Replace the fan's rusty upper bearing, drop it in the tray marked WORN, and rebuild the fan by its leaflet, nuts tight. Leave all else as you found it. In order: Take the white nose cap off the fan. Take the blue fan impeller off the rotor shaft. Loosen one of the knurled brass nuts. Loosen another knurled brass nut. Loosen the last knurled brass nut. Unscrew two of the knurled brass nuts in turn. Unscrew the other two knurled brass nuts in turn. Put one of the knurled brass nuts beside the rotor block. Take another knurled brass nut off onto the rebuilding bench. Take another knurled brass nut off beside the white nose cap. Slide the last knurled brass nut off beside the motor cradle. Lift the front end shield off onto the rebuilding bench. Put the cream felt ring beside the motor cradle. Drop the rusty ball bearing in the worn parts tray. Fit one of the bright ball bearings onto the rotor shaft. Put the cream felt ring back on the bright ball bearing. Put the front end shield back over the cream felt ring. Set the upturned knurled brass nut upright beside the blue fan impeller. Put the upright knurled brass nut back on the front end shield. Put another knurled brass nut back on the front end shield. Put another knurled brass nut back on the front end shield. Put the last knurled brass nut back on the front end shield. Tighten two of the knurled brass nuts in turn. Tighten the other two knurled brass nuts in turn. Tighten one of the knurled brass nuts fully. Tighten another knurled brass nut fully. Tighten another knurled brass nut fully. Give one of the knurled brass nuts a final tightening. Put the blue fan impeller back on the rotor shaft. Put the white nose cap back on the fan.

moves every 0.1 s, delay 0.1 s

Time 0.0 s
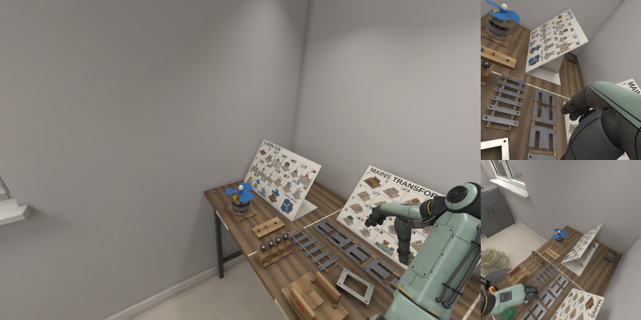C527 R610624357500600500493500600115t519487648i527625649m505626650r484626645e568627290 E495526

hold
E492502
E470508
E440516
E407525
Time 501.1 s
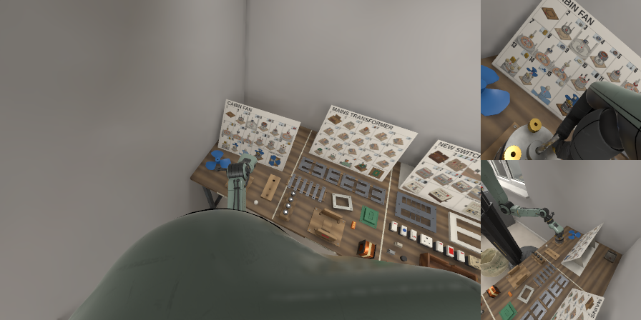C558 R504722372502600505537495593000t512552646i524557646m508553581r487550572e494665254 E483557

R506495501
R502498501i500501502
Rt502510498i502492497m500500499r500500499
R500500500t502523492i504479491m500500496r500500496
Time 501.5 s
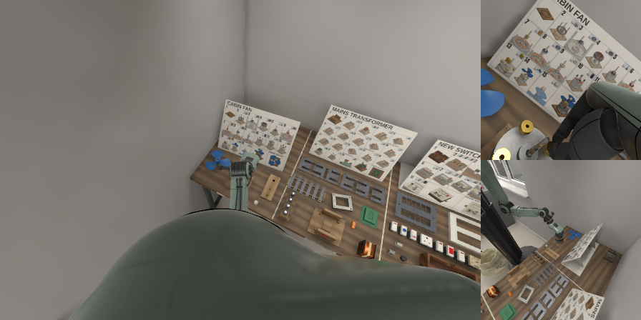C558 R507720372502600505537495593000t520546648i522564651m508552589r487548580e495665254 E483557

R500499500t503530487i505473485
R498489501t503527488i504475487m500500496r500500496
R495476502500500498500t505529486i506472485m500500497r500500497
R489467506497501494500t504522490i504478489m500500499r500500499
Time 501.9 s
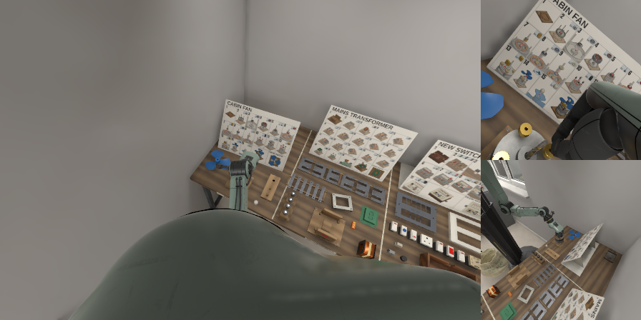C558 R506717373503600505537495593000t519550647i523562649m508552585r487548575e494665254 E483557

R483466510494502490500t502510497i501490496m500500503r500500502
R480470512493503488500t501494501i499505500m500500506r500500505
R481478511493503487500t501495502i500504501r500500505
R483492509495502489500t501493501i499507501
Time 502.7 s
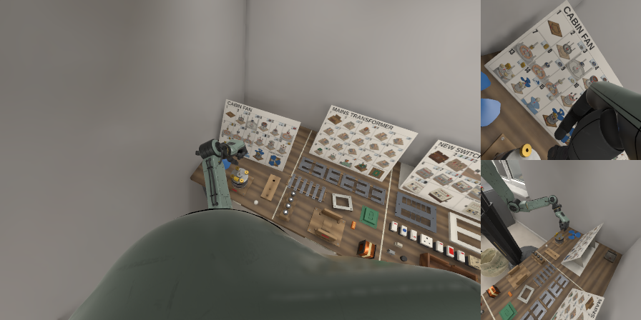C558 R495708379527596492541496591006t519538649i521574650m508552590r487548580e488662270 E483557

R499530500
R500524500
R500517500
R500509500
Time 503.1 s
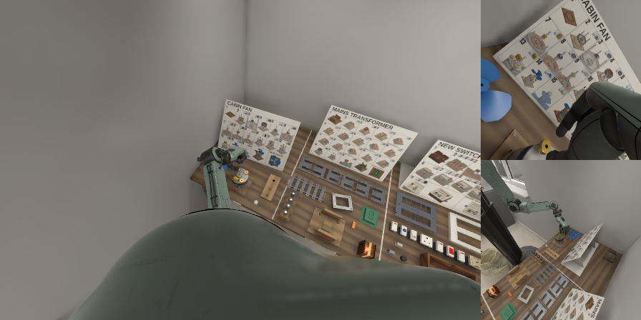C558 R495719379527596492541496591013t519534649i521578650m508552590r487548580e488662270 E483557

hold
hold
R500504499
R500508499
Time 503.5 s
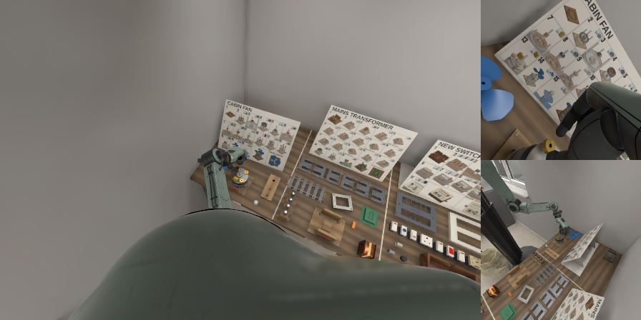C558 R495721379527596492541496591013t519533649i521578650m508552590r487548580e488662270 E483557

R500510500
R500509501500500501500t500503500i500497500
R500506500t500506500i500494500
Ri501494500
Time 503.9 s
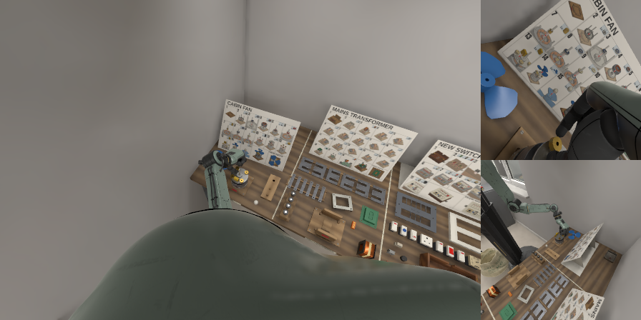C558 R495725379526596492541496591012t519534649i521577651m508552590r487548580e488662270 E483557

Rt501506500i501493500
Rt501502499i500497499
R500503500t502514496i502485495m500500498r500500498
Rt504526490i505474489m500499496r500500496
Rt505535486i506467484
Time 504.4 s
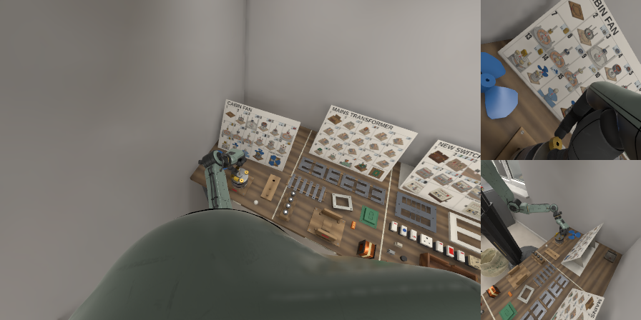C558 R495725379526596492541497591007t518537649i521573651m508552589r487548579e488661271 E483557

R500502500500502500500i506467485m500500496r500500496
R500501501500512500500t506533487m500500496r500500497
R500501501500522500500t507533487m500500496r500500497
R501501501499527499500t509533487i506469486m500500496r500501497
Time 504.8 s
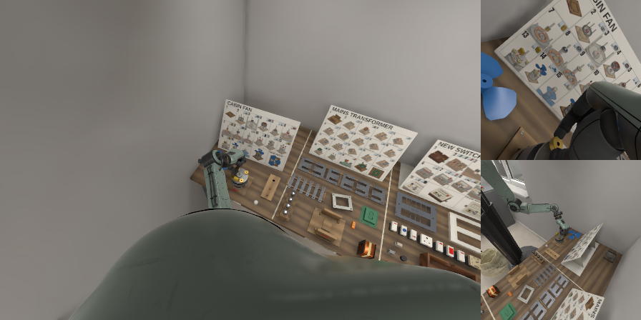C558 R494725379525596490548497587004t516538648i521571650m508552584r487548574e487661273 E483557

R501501501499528499500
R501501501499528500500m500500496r500501497
R501501501500528500500
R501501501500528500500t510533487m500501497r500501497
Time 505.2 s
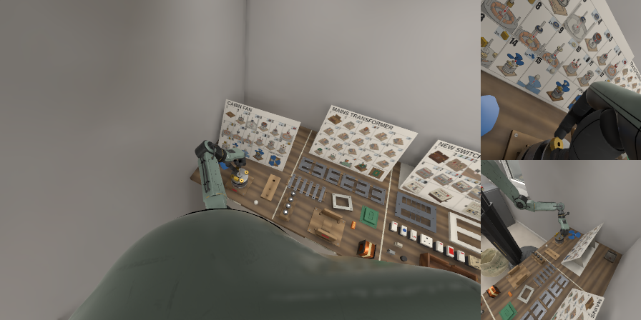C558 R495725379519596480580497560004t515538648i521571650m508552580r487549571e483654287 E483557

R501501501499528500500
R501501500499525500500
R501501500499522500500t512534486m500501498r500502499
R501501500499518501500
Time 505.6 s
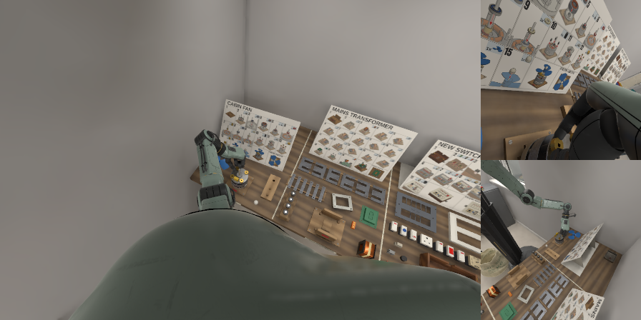C558 R495725380510596475597496523005t514538648i522571650m508553577r487550568e479644303 E483557

R500501500499510501500
hold
hold
R499501499500492501500t513534486i505471487
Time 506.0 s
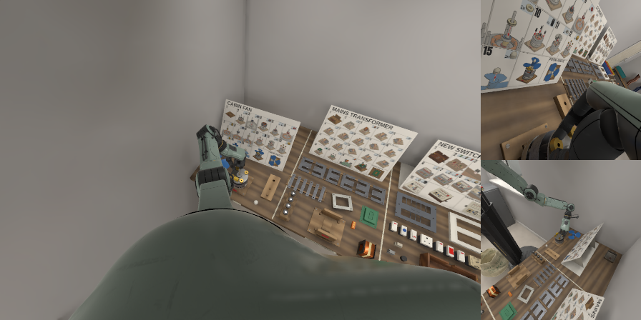C558 R495725380505596473600496506005t515538648i522571649m508554575r487552568e478636312 E483557

R499501499500486501500t510526491i504477491
R499501499500489500500t502509498i501492498
Rt497500500i499500500
Rt496499500
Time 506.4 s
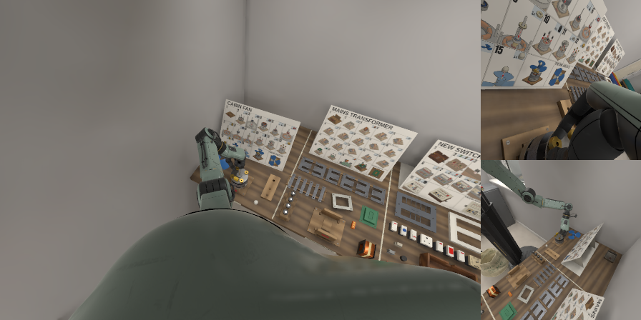C558 R495725379509596474598496520006t518538648i522572650m508554575r487552568e479642305 E483557

Ri500500499
Rt499499499i500500499
Rt499497499i499502499
R500501499t501495500i499505500m500498503r500498503
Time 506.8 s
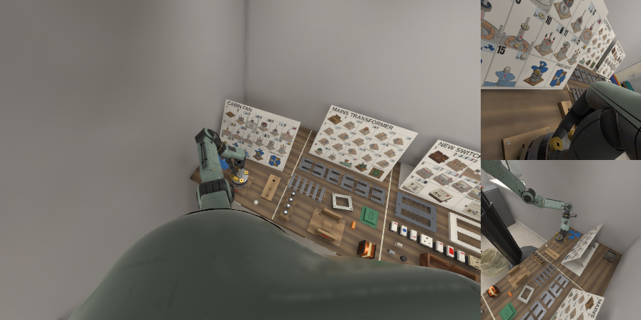C558 R495725379509596474598496520009t515536649i522573650m508554575r487552568e479643305 E483557

Rt503496500i499507500m500499505r500497507
Rt504498501i499507501m500499510r500497508
R500500500500498500500t505499501m500501507r500498508
R499500501500489500500t505499501i500500501m500500504
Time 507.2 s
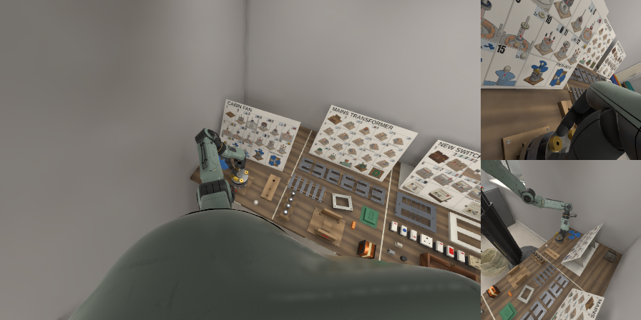C558 R495725379509596474598496520014t516533648i520580650m508552580r487549574e479643304 E483557

R498500501500478500500t505499501i500498500m499500503r500500503
R498500499501472500500t504500500m499500503r500500502
R499500498501470500500
R500501498500469500500m500500503
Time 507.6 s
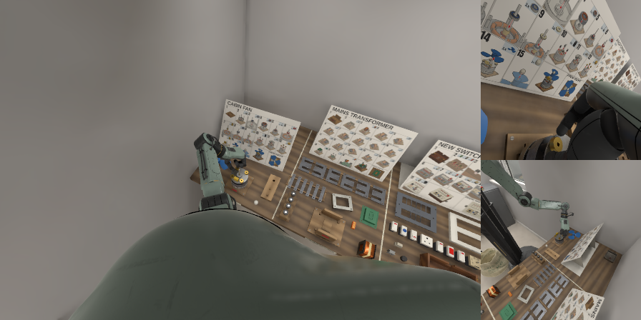C558 R495725379515596477589497546015t522532649i520580650m508552586r487548579e481651293 E483557

R500501498500469500500t498500500i500499500
R500502498501469500500t498500500m500500502
R500503499501469500500t497499500
R500503499501478499500t497503500i500496500
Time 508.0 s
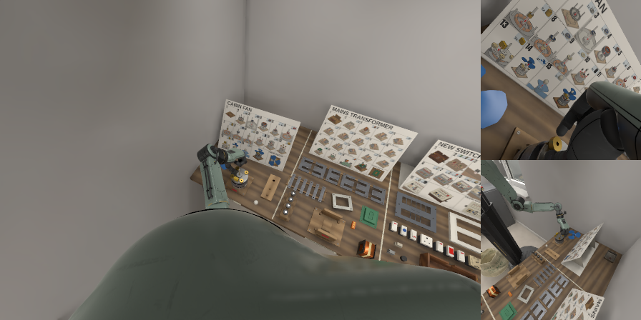C558 R494725379524596486559497581014t522533649i520580650m508552589r487548580e486659277 E483557

R501502499501490499500t498503500i500495500
Rt499503500i500494500
Rt500503500i501494500
Rt500504500i500496500
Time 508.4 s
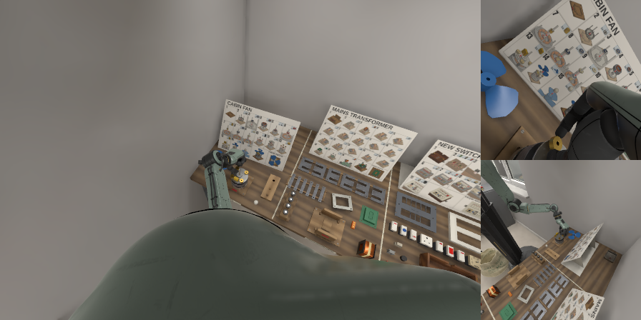C558 R494725379527596491541497591009t519536648i521575650m508552589r487548580e488661271 E483557

Ri500499499
R501502500501508500500t502508498i502489497m500500499r500500499
R501502501500520500500t503520493i504477491m500500496r500500497
R501502502500526500500t505531488i507466485r500500496
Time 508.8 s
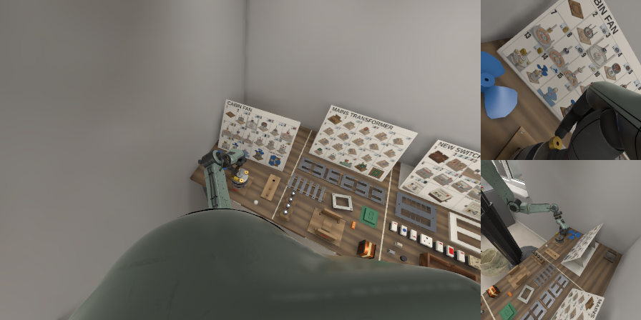C558 R494725379526596491545497589007t518537649i521574650m508553589r487548580e487661272 E483557

R500502502500527500500t505531488i506466485m500500496
R499501502500528500500t507532488m500500496r500500496
R500500502500528500500t510532488i506469486m500500496
R500501501499527500500t511532487m500500496r500500497
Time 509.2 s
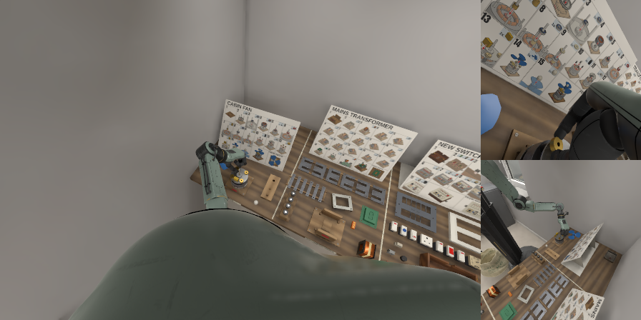C558 R495725379520596481577497564005t514538648i522570650m508553584r487548575e483656285 E483557

R500501501499527500500t513533487m500500496r500501497
R500500500499520500500
Rt516533487i505471487m500500497r500501497
R499500499499502500500m500500497r500501497
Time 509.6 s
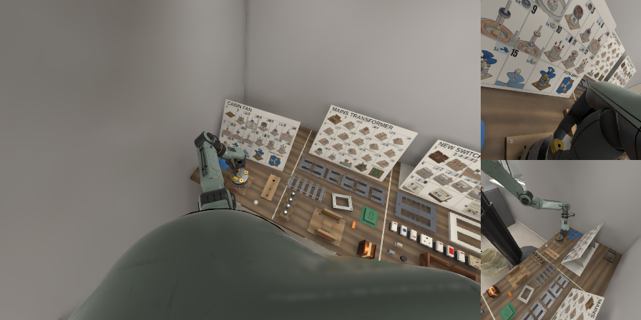C558 R495725380512596476595496532004t511538648i522569649m508553579r487549571e480647299 E483557

hold
Rt516533487m500501498r500501498
R498501499499493500500
R498501498500483500500t515530489i505474489r500501499
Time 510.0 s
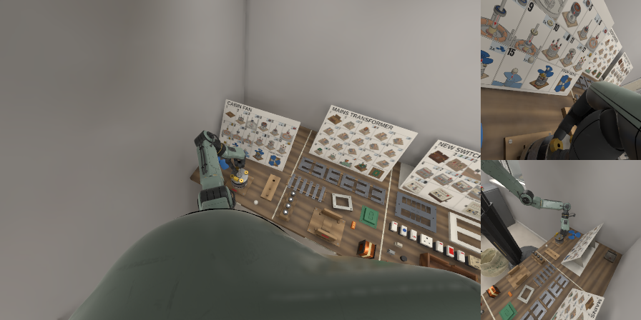C558 R495725380512596475595496531005t513538648i522570649m508553577r487550568e480646300 E483557

R499501498500484501500t506514496i502488496
Rt497500500i500499500m500499501r500499501
R499501500t496499500i500499500r500499501
Ri500499500
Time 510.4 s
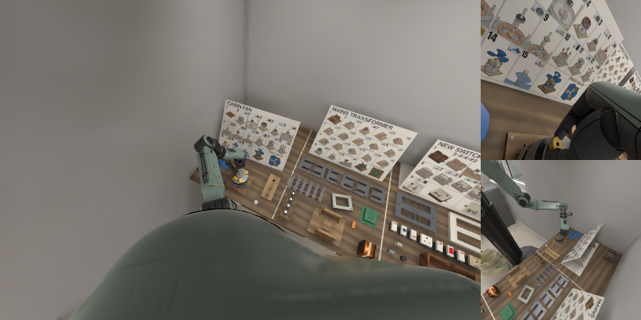C558 R495725380516596478588496548007t516537648i521572650m508554576r487551567e481651293 E483557

Rt499499499i500499499
Rt500498499i500500499
Rt501495500i500504499m500500502r500500502
Rt504497500i500506499m500501505r500499506
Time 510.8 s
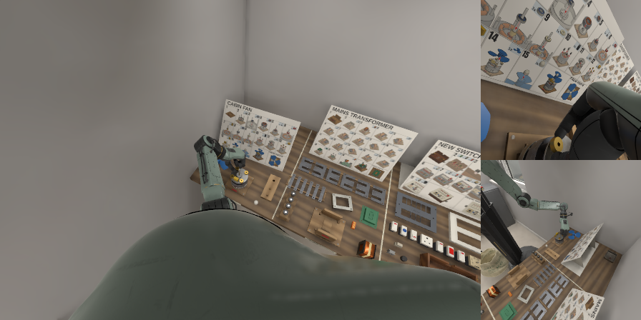C558 R495725379516596477588497547009t513535648i521573650m508553577r487550568e481651292 E483557

R500500500t505499501i499507500m500499505r500499507
R500500500500499500500t506500501i499504500m500497506r500499507
R500500500500491500500t505501501i499501501m500498505r500499506
R500499500500480500500t506501501m500499504
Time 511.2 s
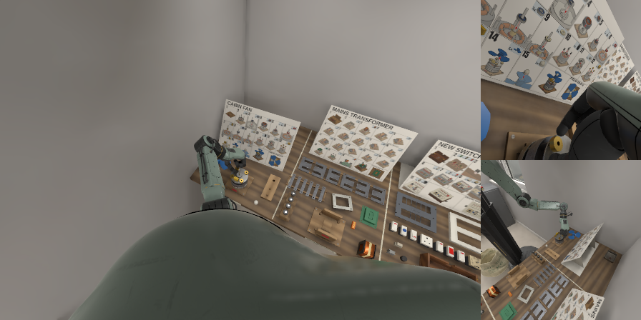C558 R495725379516596477588497548015t516532648i520580650m508552583r487549575e481651292 E483557

R499500498500473500500m500500503
R499500498501472500500t503501500i500499500m500500503
R500502498501472500500m500501502
R500503499501471500500t500501500i500498500m500502503
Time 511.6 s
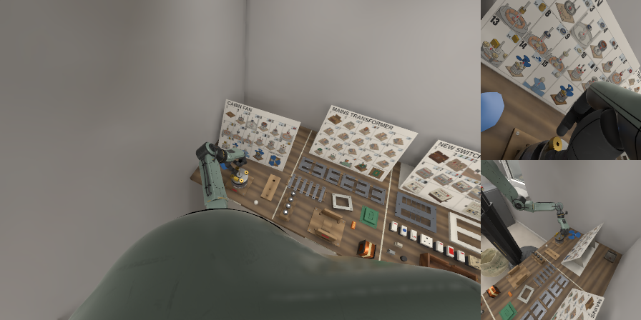C558 R494724379522596484566497575013t521534649i520580650m508550587r487548579e485658280 E483557

R500503499501480500500t498504500i501495500
R501503499501492499500i501494500
Rt498504500i501494500
R501503500500499500500t498498500i500494500
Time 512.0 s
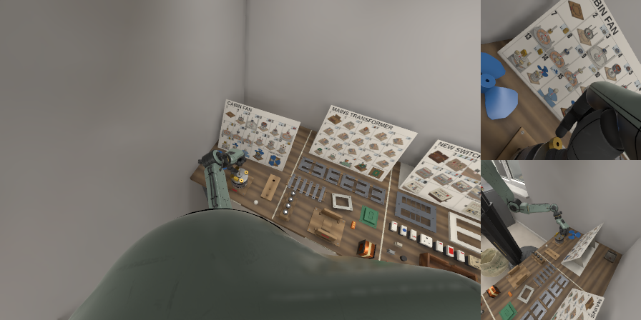C558 R494725379526596492542497591009t521536649i521576650m508552590r487548579e488661271 E483557

Rt499502499i500497499
Rt501515496i502485495m500500497r500501498
Rt503528490i505474489m500499496r500500496
Rt504534487i506469486
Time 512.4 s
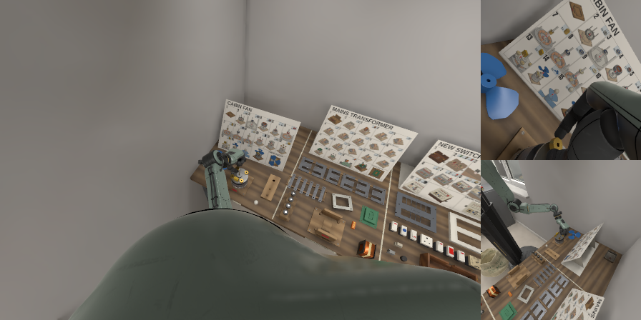C558 R494725379526596492541497591007t520537648i521573650m508552590r487548579e488661271 E483557

R501502500500508499500m500500496r500500497
R501502501500520499500i505468485m500500496r500500497
R501502502500526500500i506469486m500500496r500500497
R502502501500527500500t505530488i505471487m500500496r500501497
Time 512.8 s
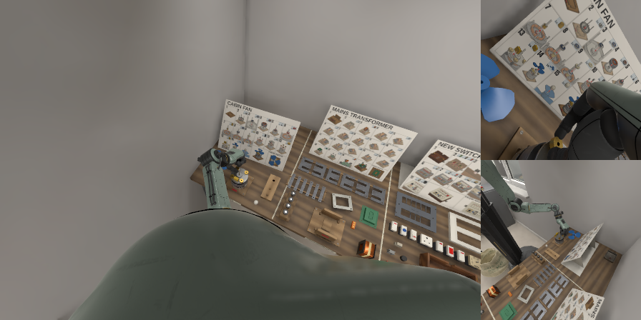C558 R494725379525596488554497584005t518539648i521572650m508552584r487549574e486660275 E483557

R502501501500528499500t508533487i505470487m500500496r500501497
R502501501499528500500t510533487m500500496r500501497
R502501501499527500500t512533487i503472487m500500496r500501497
R503501500499527500500t511526491i501479492m500501497r500501497
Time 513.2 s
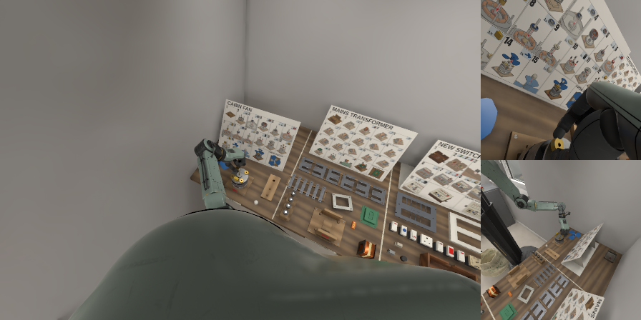C558 R494725380518596480583496555004t515538648i524570649m508552579r487549571e482653289 E483557

R502501498499520500500t511529490i503478491
Rt513533487i505475489m500502499r500502499
R501501496499502500500t513534486i505473488
R501501497
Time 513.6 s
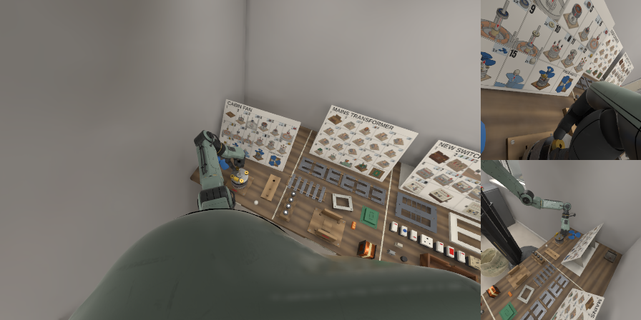C558 R494725380512596476595496531004t516538648i523570649m508553576r487551568e480646299 E483557

hold
R501501497499495500500t512534486
R501501496499487500500t509531488i505475489
R501501496500488500500t503514496i502488496
